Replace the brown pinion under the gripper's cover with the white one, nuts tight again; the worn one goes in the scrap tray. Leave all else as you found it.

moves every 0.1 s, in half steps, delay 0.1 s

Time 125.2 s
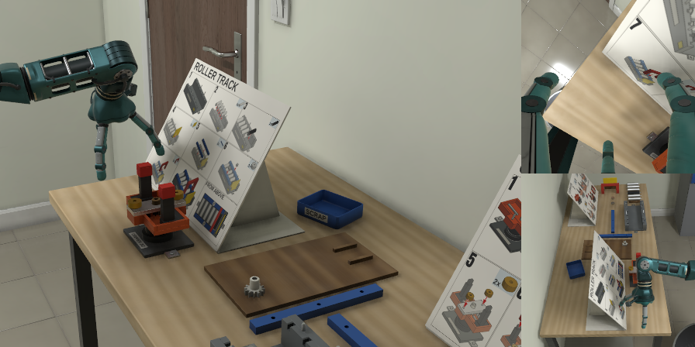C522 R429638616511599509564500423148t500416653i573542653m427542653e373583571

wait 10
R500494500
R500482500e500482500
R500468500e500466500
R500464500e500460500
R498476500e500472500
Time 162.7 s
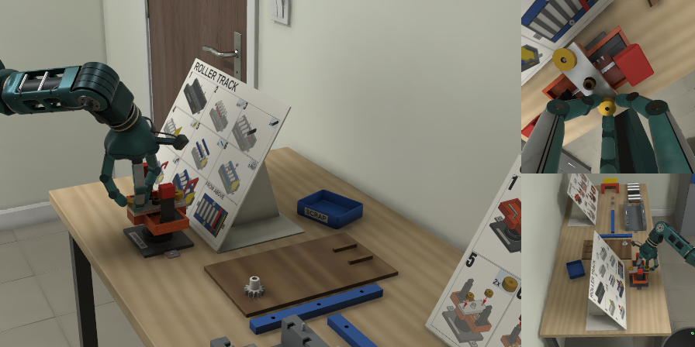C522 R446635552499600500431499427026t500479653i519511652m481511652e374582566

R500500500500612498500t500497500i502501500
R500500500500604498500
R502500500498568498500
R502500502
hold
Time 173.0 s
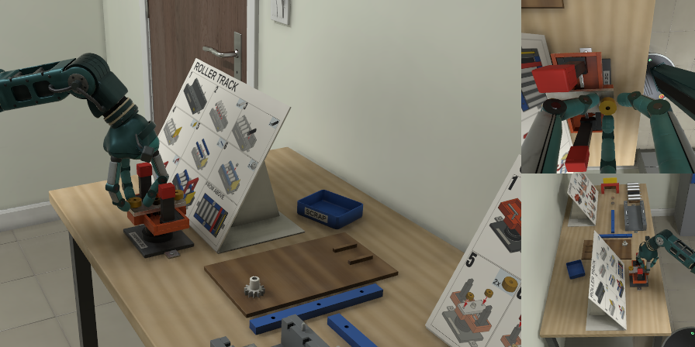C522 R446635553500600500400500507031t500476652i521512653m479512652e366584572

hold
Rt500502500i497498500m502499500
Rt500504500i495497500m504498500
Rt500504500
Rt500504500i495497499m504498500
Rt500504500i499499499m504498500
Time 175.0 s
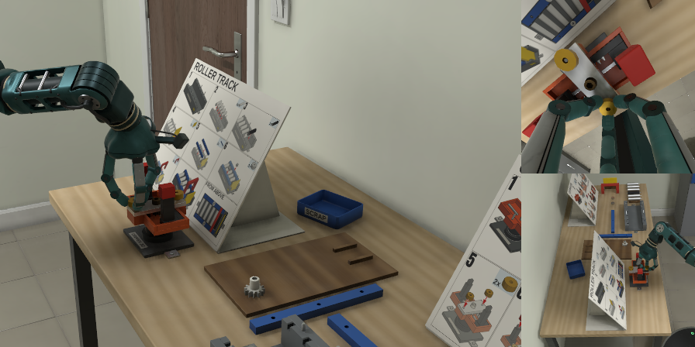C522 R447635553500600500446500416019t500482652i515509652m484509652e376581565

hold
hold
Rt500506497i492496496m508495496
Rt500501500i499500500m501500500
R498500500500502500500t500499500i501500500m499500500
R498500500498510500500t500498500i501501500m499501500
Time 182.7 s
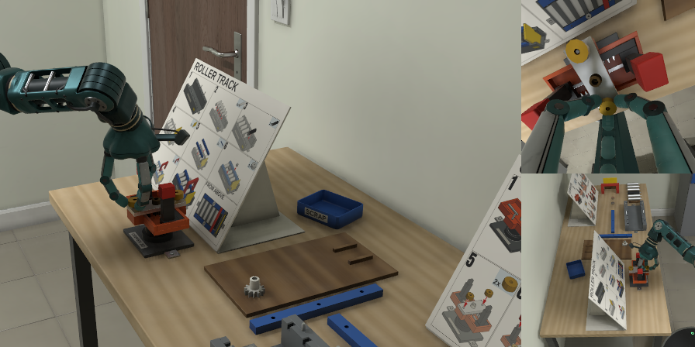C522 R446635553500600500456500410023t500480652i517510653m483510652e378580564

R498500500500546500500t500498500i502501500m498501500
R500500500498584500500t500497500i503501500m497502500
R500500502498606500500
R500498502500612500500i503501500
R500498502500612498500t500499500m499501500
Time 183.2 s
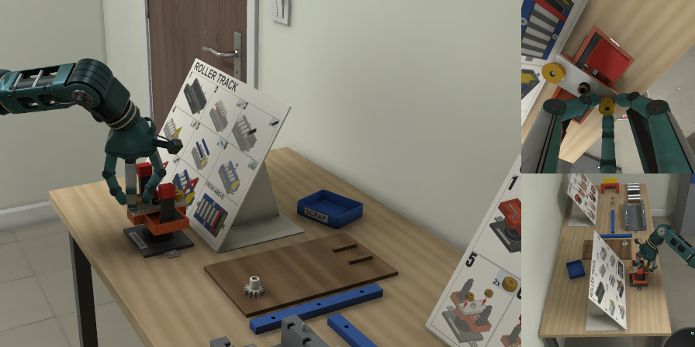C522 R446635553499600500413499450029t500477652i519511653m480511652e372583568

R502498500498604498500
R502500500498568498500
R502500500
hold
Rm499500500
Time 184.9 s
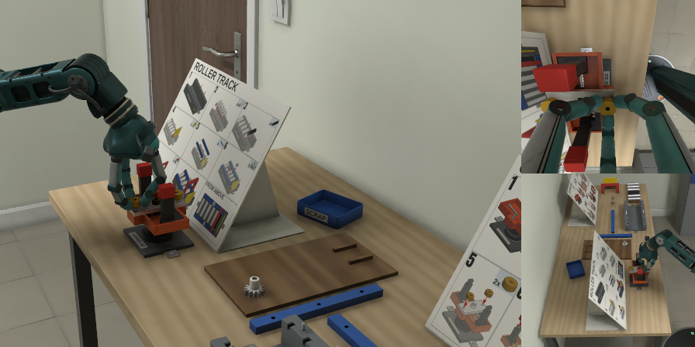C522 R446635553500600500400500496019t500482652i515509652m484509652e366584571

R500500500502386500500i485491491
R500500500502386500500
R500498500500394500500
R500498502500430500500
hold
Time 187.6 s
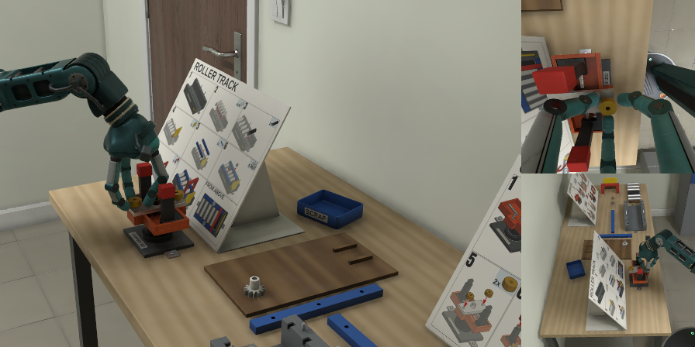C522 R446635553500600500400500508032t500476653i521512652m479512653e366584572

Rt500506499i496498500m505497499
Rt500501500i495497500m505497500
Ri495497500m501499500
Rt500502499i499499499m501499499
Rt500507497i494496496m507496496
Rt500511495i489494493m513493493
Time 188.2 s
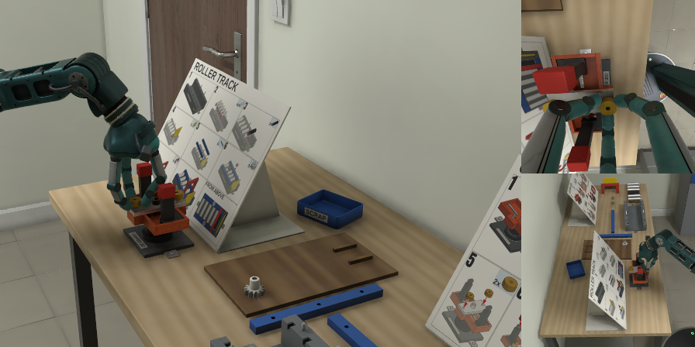C522 R446634553500600500400500508022t500480653i516509653m483510653e366584572

R500500500500476500500i489493494
R498500500500434500500
R498500500500402500500
R498500500502388500500t500510495i489494494m513492493
R498500500502386500500t500512495i487493494m514491493
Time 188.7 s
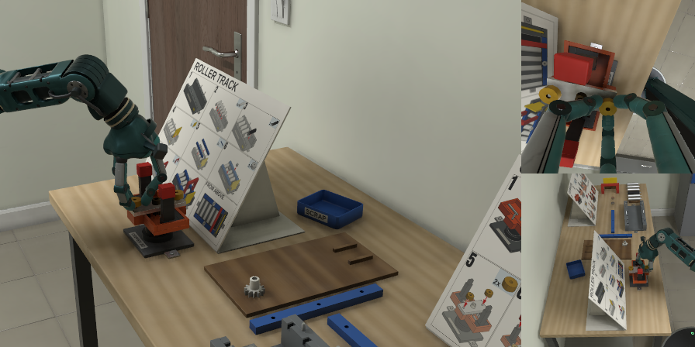C522 R446635553500600499405500469020t500482652i515509652m484509652e368584570

R498500500502386500500t500513494i486492492m516490491
R498500500502410500500i485491492m517490491
R498498500502452502500t500513494
hold
hold
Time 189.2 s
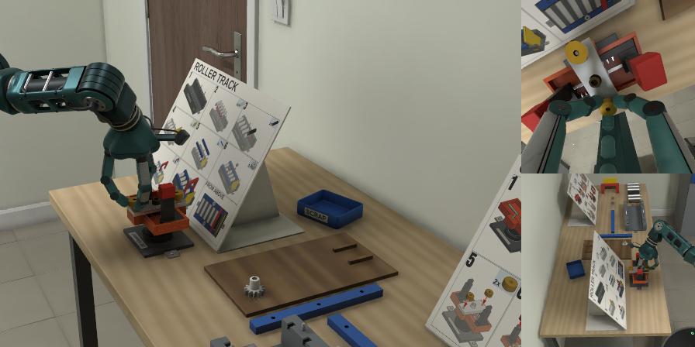C522 R447635553500600500456500410019t500482652i515509652m484509652e378580564

R498500500500502500500t500508496i491495495m511493494
Rt500503499i497498499m504498499
R498500500500502500500t500499500i501500500m499500500
R498500500500510500500t500499500
R498500500500546500500t500499500i501501500m498501500
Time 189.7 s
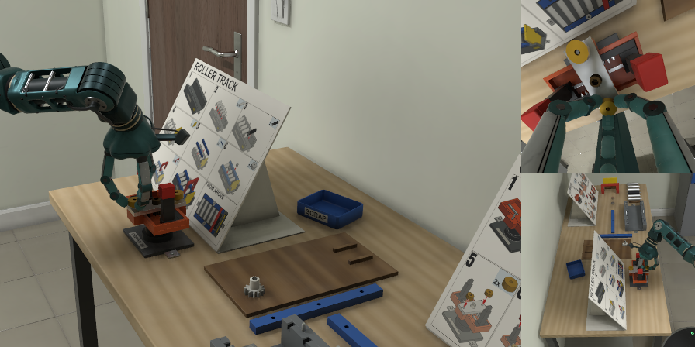C522 R447635553500600500456500410022t500481653i516509652m483510653e379580564

R498500500498584500500t500498500i502501500m498501500
R498500502498606500500t500496500i504502500m496502500
R498500502500612500500t500496500i504502500
R500500502500612498500
R502498500498604498500
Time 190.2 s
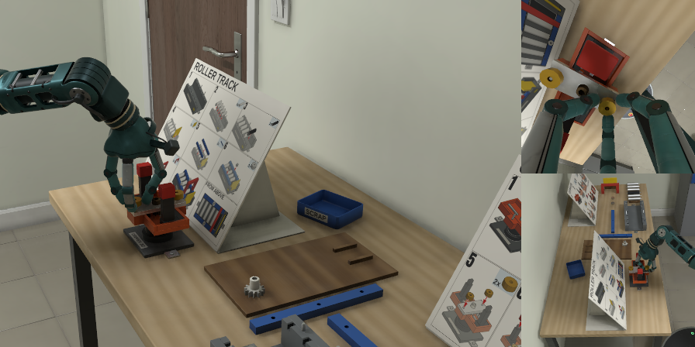C522 R446635553499600500413499450029t500477653i519511652m480512653e369584569

R504498501498566498500
hold
R500500500500504500500
hold
hold
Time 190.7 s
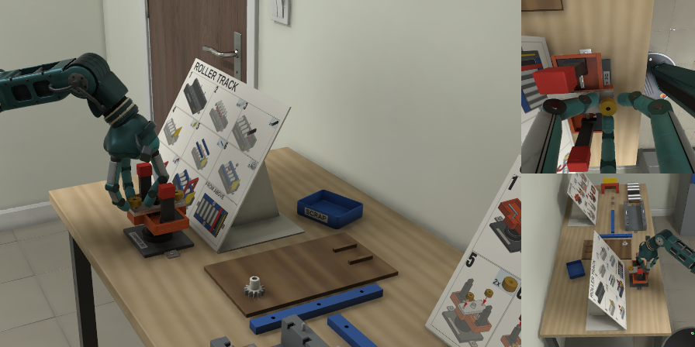C522 R446635553500600500400500508033t500475653i521512652m479512653e366584572

Rt500504500i498499500m503498500
Rt500506500i496498500m505497500
Rt500506500i496498500
Rt500506500i496497500m505497500
Rt500501500i496497500m501500500
Rt500500499i496497500
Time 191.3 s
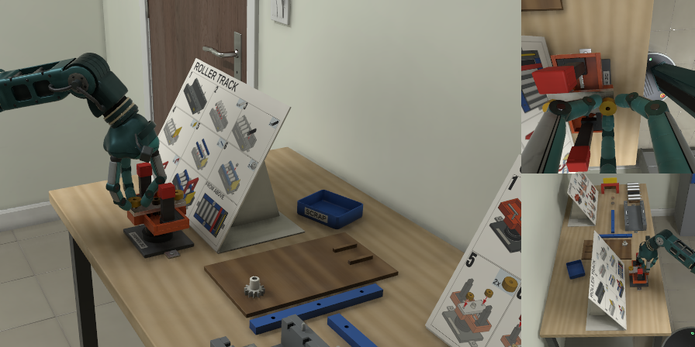C522 R446635553500600500400500507023t500481653i517510653m482510653e366584572

Rt500505498i496498498m506497497
Rt500511496i491495495m512493494
R500502500500494500500t500513495i489494494m514492493
R500500500500456500500
R498500500500416500500t500511495i489494494
R498500500500392500500
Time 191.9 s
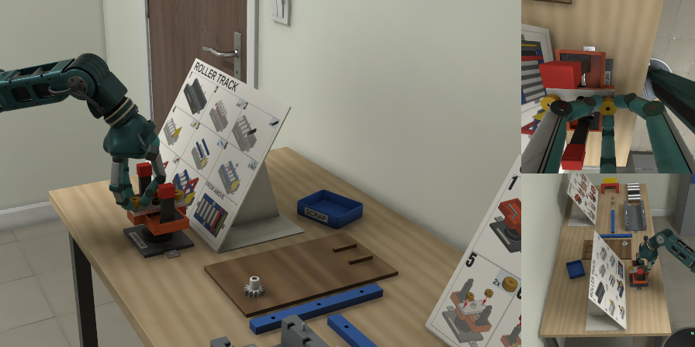C522 R446635553500600500400500496020t500482653i515509652m484510653e366584571

R498500500500386500500t500513494i487492492m515491492
R500500500502386500500t500515493i486492492m516490491
R500500500502394502500i485491491m517490491
R500500500502430502500
hold
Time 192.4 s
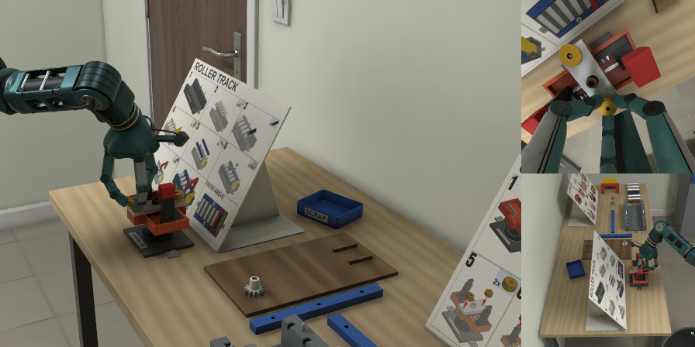C522 R446635553500600499452500412019t500482653i515509652m484509652e376581565

Rt500513494i488493493m514491492
R498500500500500500500t500511495i490494495m512492494
Rm512492494
Rm511492494
Rt500508497i492495496m509494496
R498500500500502500500t500503499i497498499m503498499
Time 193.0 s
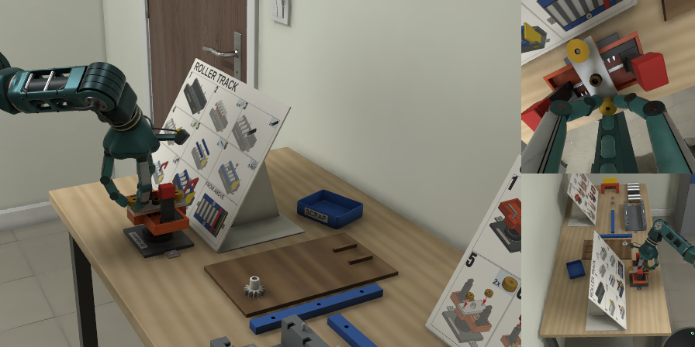C522 R446635553500600500457500410020t500482653i515509652m484509652e379580564

Rt500499500i501500500m499500500
R498500500500502500500t500499500i501501500
R500500500500510500500t500498500i501501500m499501500
R500502500500546500500i502501500m498501500
R500502500498584500500t500495499i504502499m495503499
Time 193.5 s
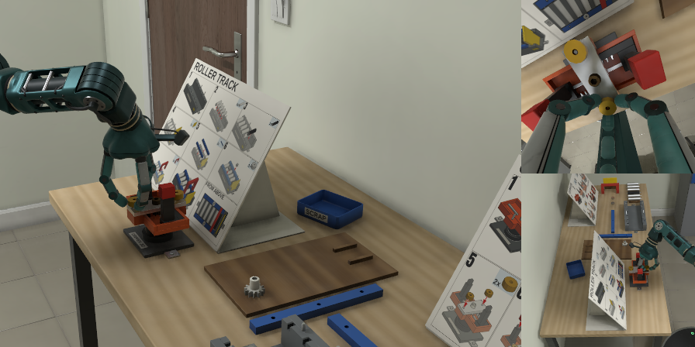C522 R446635553500600500451500413024t500479653i517510653m482510653e378581564

R500500502498606500500t500495499i503502500m496502500
R500498502498612500500m498501500
R500498502500612498500t500499499i501501500
R502498500498604498500t500501500
R502498500498568498500
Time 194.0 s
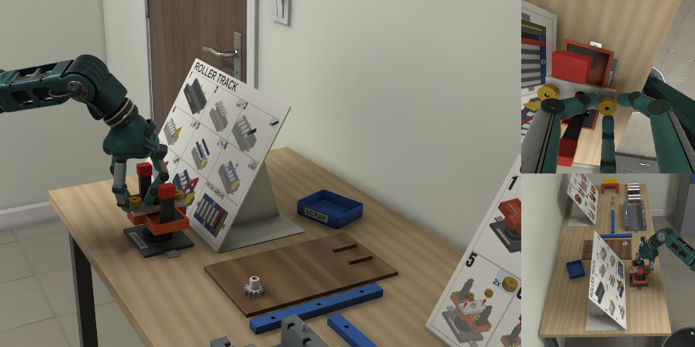C522 R446635553499600500401499487033t500474652i521512652m479512653e368584570

hold
hold
R500500500500500500500
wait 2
Rt500503500i498499500m503498500
Rt500505500i497498500m505497500
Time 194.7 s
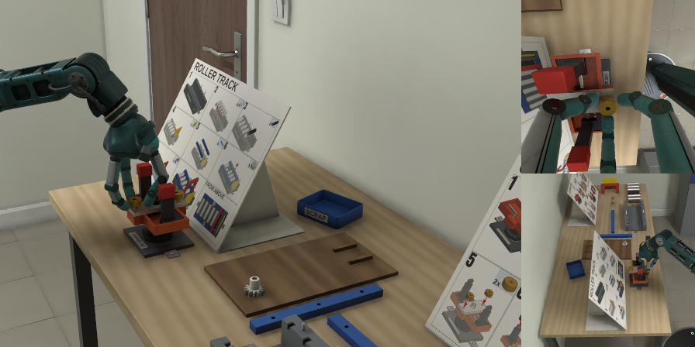C522 R446635553500600500400500508032t500475653i521512652m479512653e366584572

Rt500505500
Rt500505500i497498501m505497500
Rt500503500i496498501m505497500
Rt500500499i496498500m500500499
R498502500500492500500t500502499i498499499m503498499
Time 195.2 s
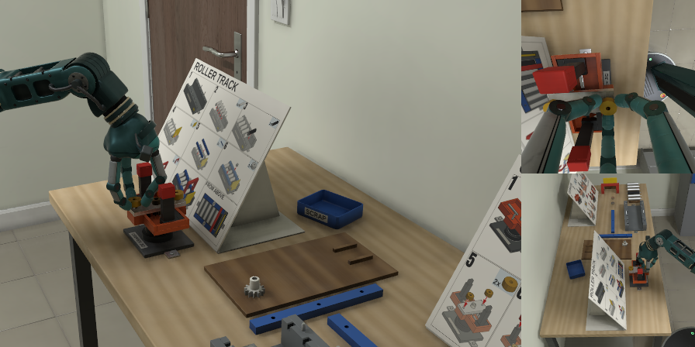C522 R446634553500600500400500508022t500480653i517510653m484510654e366584572

R498502500500456500500t500508497i493496496m509495496
R498502500500416502500t500512495i489493493m514492493
R500500500500392502500t500512495i488493494m514492493
R498500500502386500500t500513494i487492493m515491491
R498500500502384500500t500514494i486491492m517490491
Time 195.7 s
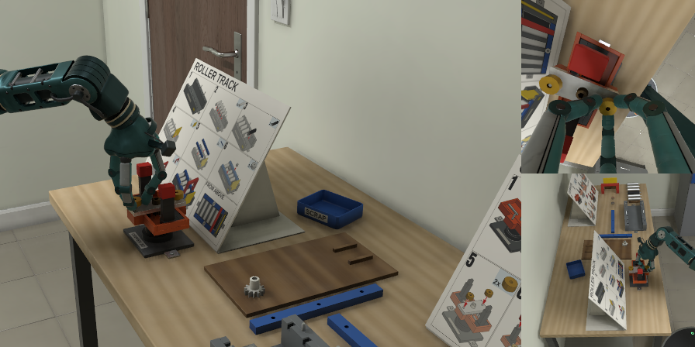C522 R446635553499600499413499452020t500481652i516509652m484509653e369584569

R498500500502392500500i485491491m517489490
R500500500502430500500
R498500500502472500500
Rt500512495i487492494m515491492
Rt500510496i489493495m513491493
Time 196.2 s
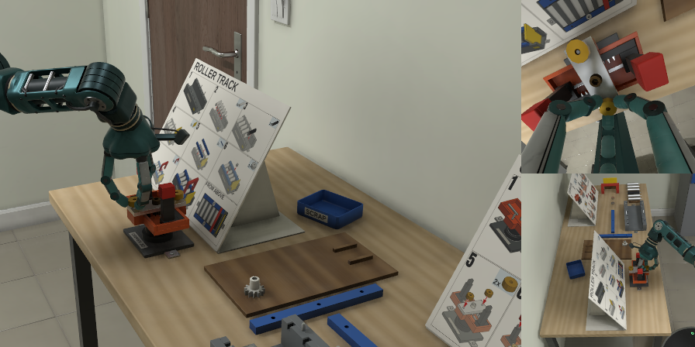C522 R446635553501600500457500410019t500482652i515509652m485509653e378580564

Rt500508497i492495496m509494495
Rt500503499i497498499m503498499
Rt500500499i500500499m499500500
R498500500500502500500t500499500i501500500
R498500500500510500500t500498500i501501500m499501500
R500500500500546502500t500498500i502501500m498501500
R500500500500584502500t500496500i504502500m495503500
R500500502500606500500i504502500
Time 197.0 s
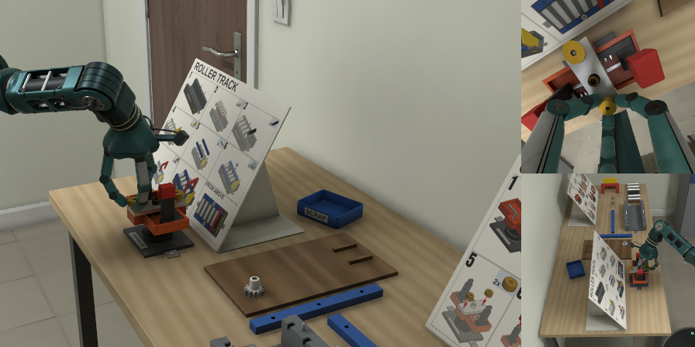C522 R446635553499600500445500416025t500478653i518510653m483510653e377581565

R498500502498612498500m497502500
R500500502498612498500
R502498500498604498500
R504498501498568498500
hold
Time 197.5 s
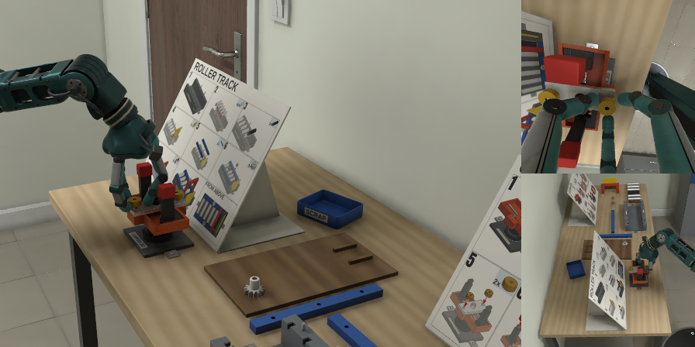C522 R446635553499600500400499495033t500475653i522512653m478513653e366584571

hold
hold
R500500500500500500500t500504500i497498500m503498500
Rt500506500i495497500m505497500
Rt500506500m505497500
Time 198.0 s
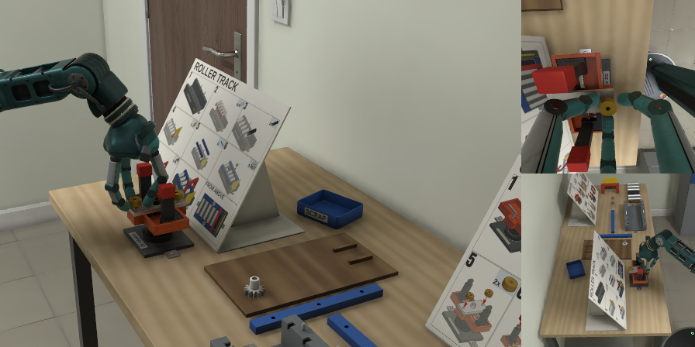C522 R446635553500600500400500508030t500477653i520512653m480512653e366584572

Rt500506500i495497500m506497500
Rt500501500i495497500m506497500
Rt500504498i496498498m505497497
Rt500509495i490494494m511494493
Rt500514493i485491491m516491490
R500500500500492500500t500514493i484491490m517490490
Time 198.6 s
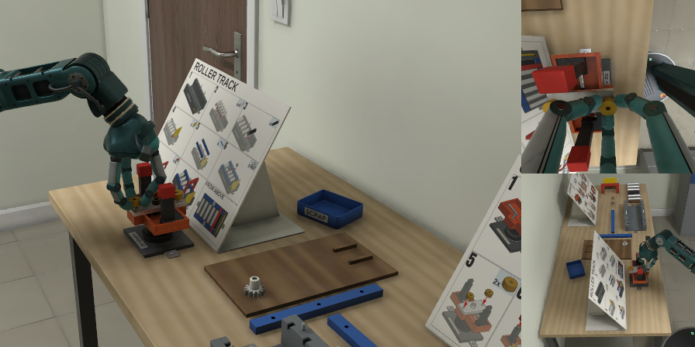C522 R446635553500600500400500508021t500482653i516509653m484509653e366584572

R498498500500456500500i484491491
R498498500500416500500
R498498500500392500500
R500498500502386500500
R500498500502386500500
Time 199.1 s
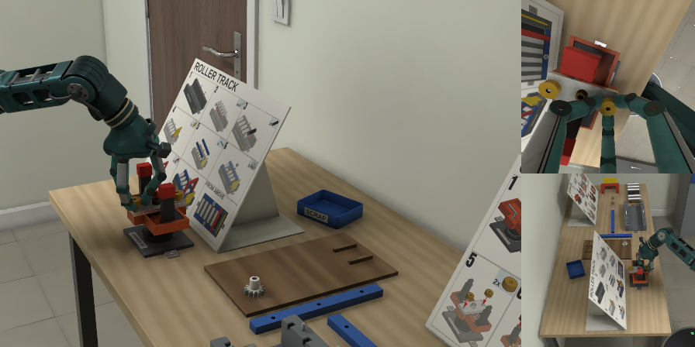C522 R446635553500600499408500460019t500482652i516509652m484509652e369584569

R500498500502392500500
R500498500502430500500
hold
R500498500500496500500t500512495i487492493m514492493
Rt500510496i490494495m511493495
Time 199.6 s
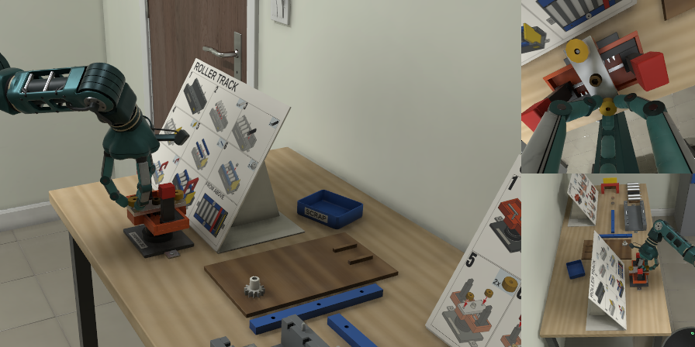C522 R446635553500600500456500410019t500482652i516509652m484509652e378580564

Ri490493495
Rt500508497i492495496m509495496
Rt500503499i497498499m503498499
R500498500500502500500t500499500i501500500m500500499
Rt500499500m499500500
R500500500500510500500t500498499i501501499m499501499
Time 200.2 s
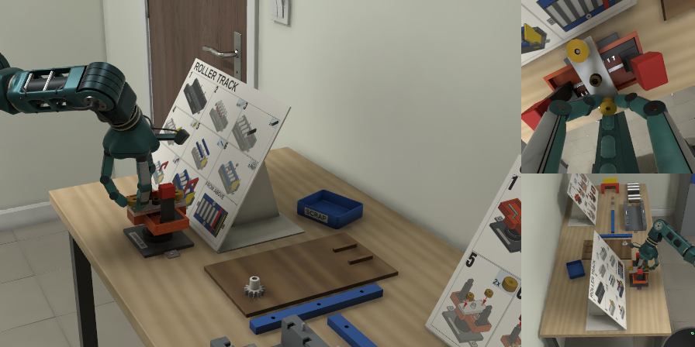C522 R446635553500600500456500410023t500481653i517510653m483510653e378580564

R498500500500546500500t500498499i502501499m498501499
R498500500498584500500t500495500i504502500m496502500
R498500502500606500500t500496500
R500500502500610500500m498501500
R500500502498612500500
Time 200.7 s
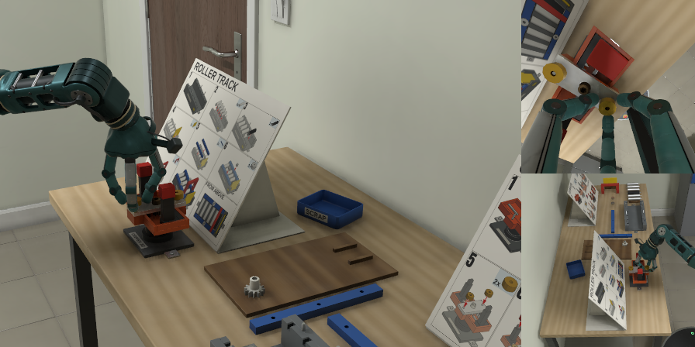C522 R446635553499600500419499442031t500476653i520512652m479512653e371583568

R502500500498606498500
R502500500498568498500
hold
R500500500500504500500
hold
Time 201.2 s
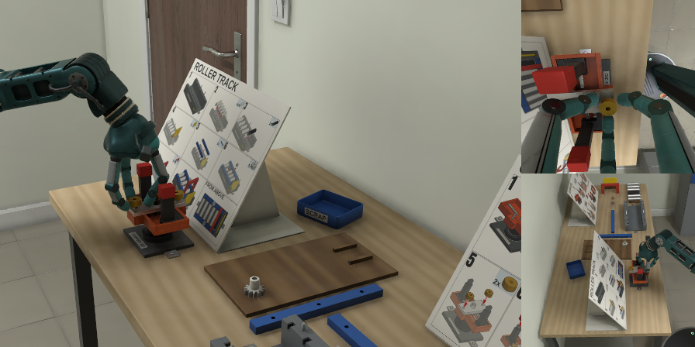C522 R446635553500600500400500508032t500475652i521512652m479512652e366584572

Rt500503500i498499500m502499500
Rt500505500i496498500m504498500
Rt500505500
Rt500505500i496498500m504498500
Rt500503500i496498500m504498500
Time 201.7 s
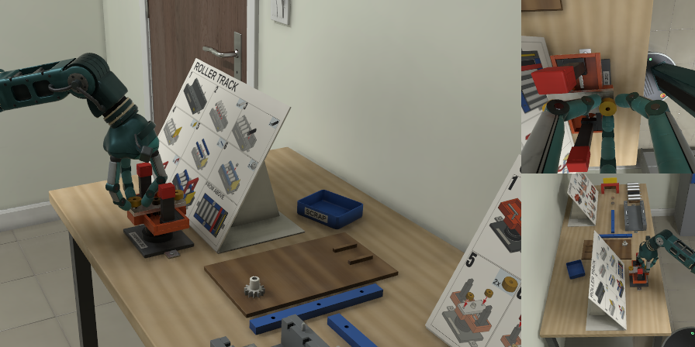C522 R446635553500600500400500508024t500480653i518510652m482510652e366584572

Rt500499500i496498500m504497500
Rt500504498i497498498m504498498
Rt500509496i491495495m509495495
R500500500t500514494i486492491m515491491
Rt500514494i484491491m516491491
R500498500500492500500
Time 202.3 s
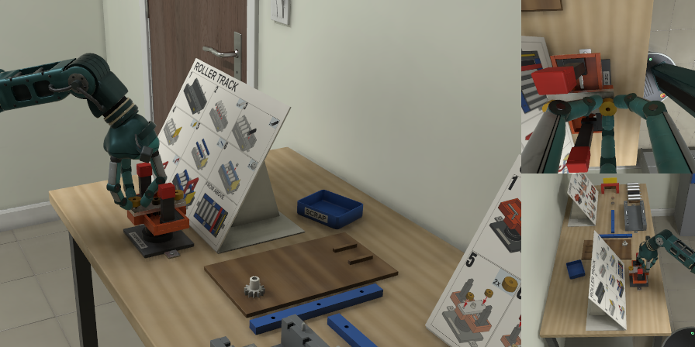C522 R446635553500600500400500508020t500482652i515509652m484509652e366584572

R498498502500456500500i485491492
R498498502500416500500
R498500502500392500500
R498500502502386500500
R498498500502384500500
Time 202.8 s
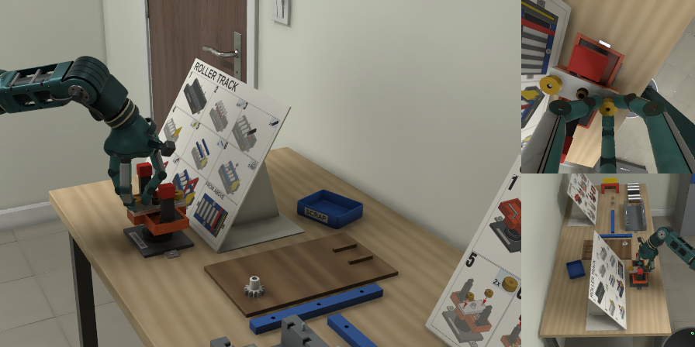C522 R446635553500600499413500452019t500482652i515509652m484509652e369584569

R498498500502392500500
R498498500502430500500
hold
hold
hold
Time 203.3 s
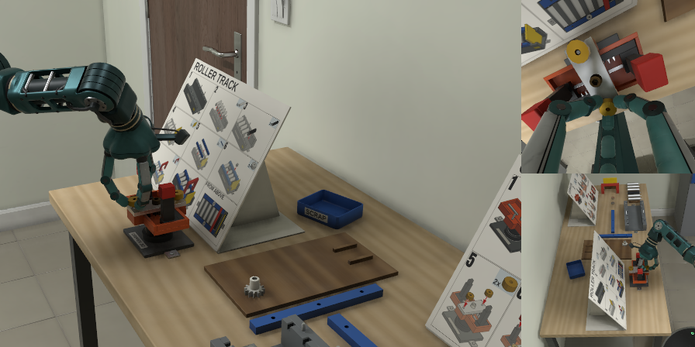C522 R447635553500600500457501410019t500482652i515509652m484509652e378580564

Rt500506497i492496496m508495496
Rt500501500i499500500m501500500
R498498500498502502500t500499500i501500500m499500500
R498500500498510500500t500499500i501501500m499501500
R498500500500546500500t500498499i501501499m498501499
R498500500500586500500t500498499i502501499m498501499
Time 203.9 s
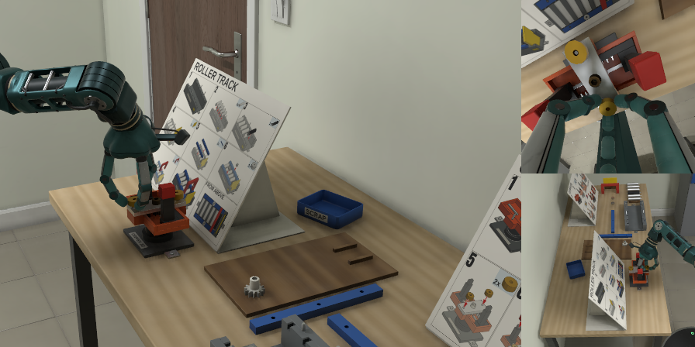C522 R446635553500600500451500413024t500480653i517510652m482510653e378581564

R498500502500606500500t500496500i504502500m497502500
R498500502498610500500t500497500i503502500
R500498502498612498500
R502498502498604498500i501501500
R504500501498568498500
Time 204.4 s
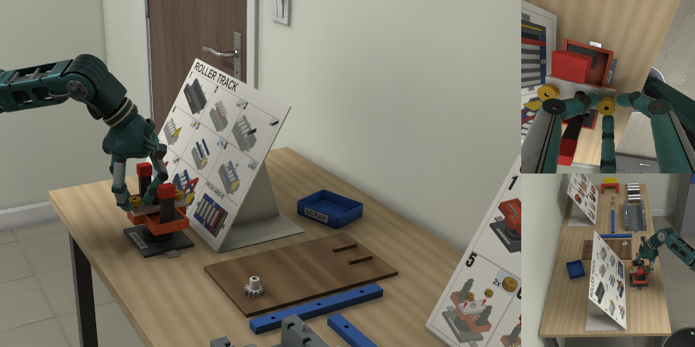C522 R446634553499600500401500487031t500476652i520512652m479512652e367584570

hold
R500500500
R500500500500500500500
hold
hold
Rt500502500i499499500m502499500
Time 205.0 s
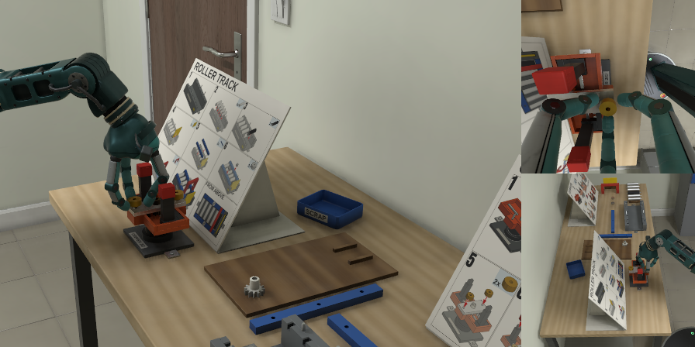C522 R446635553500600500400500508032t500476652i521512652m479512652e366584572

Rt500504500i497498500m504498500
hold
Rt500504500i497498500m504498500
Rt500504500i497498500m499500500
Rt500504501i497498501
R498500500500492500500t500499500i499500500
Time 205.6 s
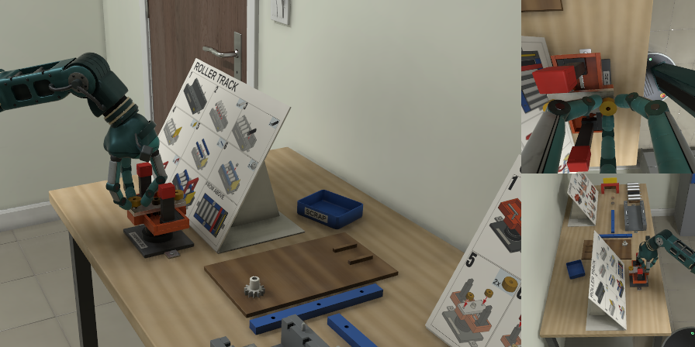C522 R446635553500600500400500508023t500481653i517510652m482511653e366584572

R498500500500456500500t500504498i495497497m508496497
R498502500500416502500t500508495i490494494m513493494
R500500500502392500500t500509496i492495496m511494496
R500500500502386500500t500510496i491495496m510494496
R500500500502386500500t500511495i490494494m511493494
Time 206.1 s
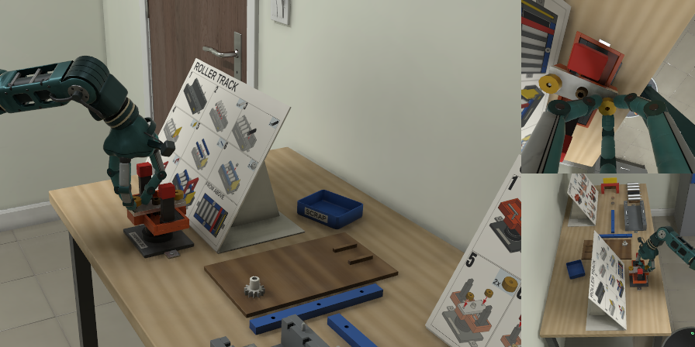C522 R446635553500600500413500451020t500481652i516509651m484509652e369584569

R500500500500394500500t500512494i488493493m513492493
R500498502502432500500t500513494i487492493m514491492
R500498502502472500500i487492493
R500498502500494500500i487492493m514491492
Ri487491493m514491492
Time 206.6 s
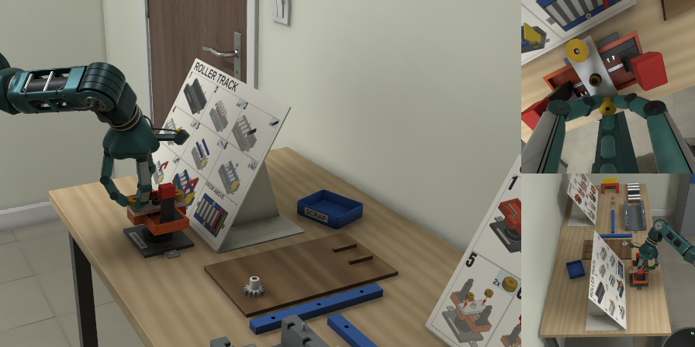C522 R446635553500600500457500410019t500482652i515509651m485509652e378580564

hold
Rt500510496i490493495m510493495
R500498502500502500500t500503498i497498498m504498498
Rt500499500i501500500m499500500
R500500502500504500500t500499500
R500500502500510500500t500498500i501501500m499501500
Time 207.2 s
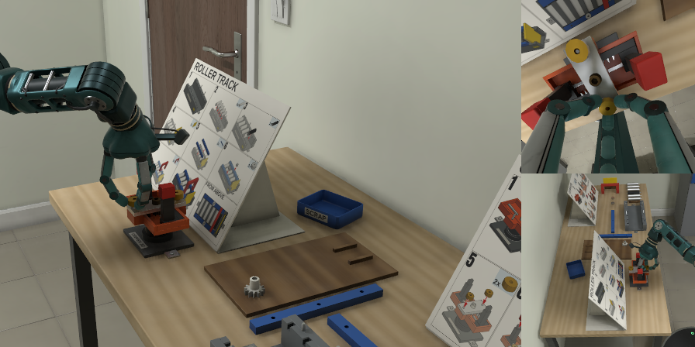C522 R446635553500600500456500410022t500480652i516509652m484509652e378580564

R498500500500546500500t500498500i502501500m498501500
R498500500500584500500t500497500i502501500m498501500
R500500500500606500500
R500498500498612500500i502501500m498501500
R500500500498612500500t500499500m498501500
